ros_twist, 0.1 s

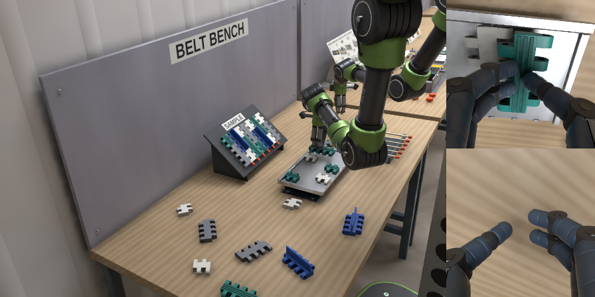R 625 -427 890, 0 -1 -100, -76 65 0, 16, tips 0 -17 145, 12 16 146, -12 16 146. L 437 -32 920, 0 0 -100, 23 -97 0, 6, tips 0 11 146, 12 -11 147, -12 -11 147. Base. Camera -418 1143 1641, 70 -56 -45, -66 -75 -8

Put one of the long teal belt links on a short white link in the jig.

right_twist: {linear: {x: 0.000, y: 0.000, z: 0.000}, angular: {x: 0.00, y: 0.00, z: 0.00}}
right_gripper: {position: 0.016}
right_thumb: {thumb_x: 0.000, thumb_y: 0.000, thumb_z: 0.000}
right_index: {index_x: 0.000, index_y: 0.000, index_z: 0.000}
right_middle: {middle_x: 0.000, middle_y: 0.000, middle_z: 0.000}
left_twist: {linear: {x: -0.001, y: -0.005, z: -0.001}, angular: {x: 0.00, y: 0.00, z: 0.00}}
left_gripper: {position: 0.000}
left_thumb: {thumb_x: 0.000, thumb_y: 0.000, thumb_z: 0.000}
left_index: {index_x: 0.000, index_y: 0.000, index_z: 0.000}
left_middle: {middle_x: 0.000, middle_y: 0.000, middle_z: 0.000}
cmd_vel: {linear: {x: 0.000, y: 0.000}, angular: {z: 0.00}}
